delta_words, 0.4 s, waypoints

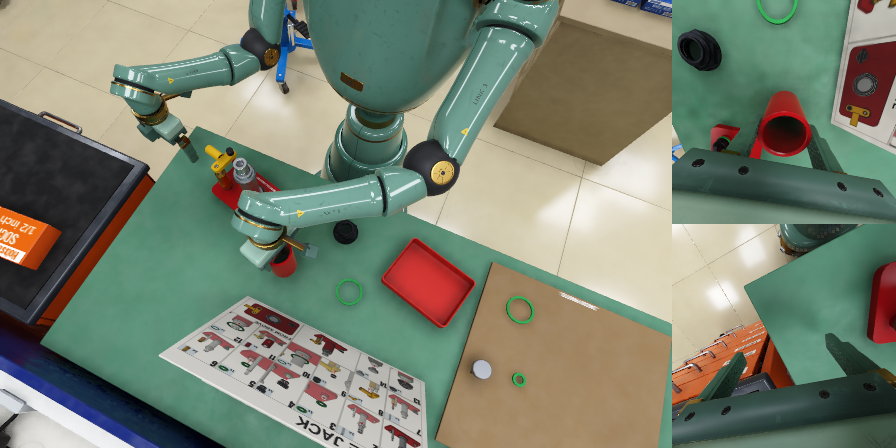R -391 803 527, 0 100 0, 81 0 -58, 110. L -116 760 235, 0 100 0, -63 0 -78, 60. Base. Camera 853, 1 93 37, 100 -1 0

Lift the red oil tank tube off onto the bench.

R right 0 L left 2 down 5 near 1 close 6
